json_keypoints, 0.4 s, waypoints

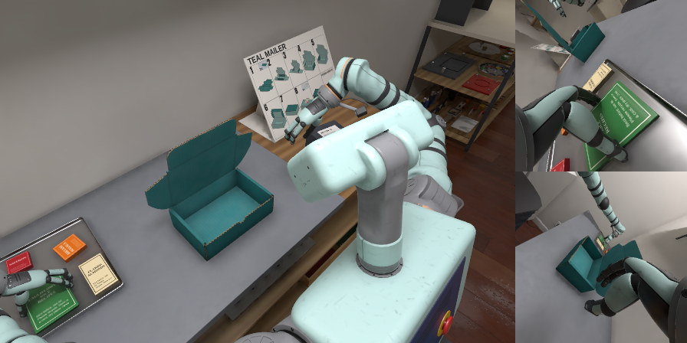R 445 -235 1043, 28 9 -96, 17 98 14, 36, tips 12 15 104, 17 64 105, 4 64 105. L 600 428 864, 3 -2 -100, 0 100 -2, 81, tips 12 12 103, 18 -87 105, 3 -89 104. Base. Camera 23 332 1575, 52 -51 -68, -70 -71 0
{"right": {"points": [411.2, -245.2, 1158.2, 440.0, -262.2, 1039.6, 449.4, -207.5, 1047.3], "thumb": [12.4, 15.1, 104.3], "index": [17.5, 63.8, 104.9], "middle": [3.7, 63.5, 104.9]}, "left": {"points": [596.0, 430.1, 983.6, 600.0, 478.0, 862.7, 599.7, 377.4, 864.7], "thumb": [12.3, 11.8, 102.6], "index": [17.5, -86.7, 104.6], "middle": [3.4, -89.4, 104.2]}, "base": [0.0, 0.0, 0.000]}

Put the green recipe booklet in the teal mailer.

{"right": {"points": [410.7, -244.9, 1158.4, 439.5, -262.0, 1039.8, 449.0, -207.1, 1047.6], "thumb": [12.2, 14.9, 104.2], "index": [17.5, 63.9, 104.9], "middle": [3.7, 63.6, 104.9]}, "left": {"points": [596.5, 431.0, 990.3, 600.5, 474.8, 869.5, 600.2, 382.6, 871.3], "thumb": [12.7, -1.4, 105.9], "index": [17.0, -76.3, 106.7], "middle": [3.4, -88.6, 104.5]}}
